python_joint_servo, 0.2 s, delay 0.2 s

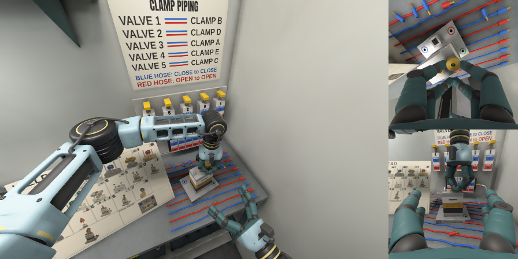R joints -38 37 -22 135 10 9 92, 357 -65 1011, 76 64 7, 64 -77 0, 112, tips 19 -66 131, 19 66 131, -19 66 131, -19 -66 131. L joints 89 16 -92 85 -91 88 -13, 478 10 1005, 0 0 -100, 14 -99 0, 19, tips 19 17 130, 19 -18 131, -19 -5 130, -19 5 130. Torso joints 757. Base. Camera 138 13 1470, 77 12 -62, 16 -99 0
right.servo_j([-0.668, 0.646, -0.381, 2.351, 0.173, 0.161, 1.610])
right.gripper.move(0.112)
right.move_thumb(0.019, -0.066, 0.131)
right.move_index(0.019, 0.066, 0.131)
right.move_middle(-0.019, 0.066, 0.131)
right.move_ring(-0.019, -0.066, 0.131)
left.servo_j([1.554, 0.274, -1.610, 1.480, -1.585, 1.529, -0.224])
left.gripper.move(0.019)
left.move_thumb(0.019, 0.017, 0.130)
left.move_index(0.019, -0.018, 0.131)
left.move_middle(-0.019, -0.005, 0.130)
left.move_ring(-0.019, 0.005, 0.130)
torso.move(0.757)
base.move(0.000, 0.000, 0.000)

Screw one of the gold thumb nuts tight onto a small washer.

left.servo_j([1.554, 0.289, -1.610, 1.491, -1.586, 1.530, -0.513])
left.gripper.move(0.004)
left.move_thumb(0.019, -0.001, 0.123)
left.move_index(0.019, 0.011, 0.116)
left.move_middle(-0.019, 0.019, 0.114)
left.move_ring(-0.019, -0.019, 0.114)
